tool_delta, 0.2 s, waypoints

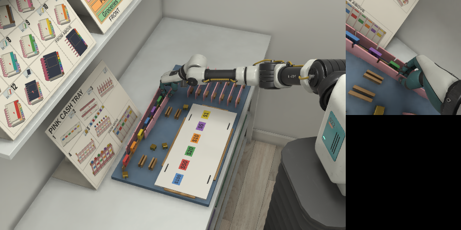R -49 1203 1357, -12 99 4, -93 -12 34, 0, tips 15 38 124, 24 53 125, 6 52 126, -10 40 60, -21 40 54. Base. Camera 1261, -2 70 71, 100 2 0

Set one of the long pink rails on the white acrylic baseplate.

R500500498t502513495i499494498m500492496r500501498l500500498 B500500500
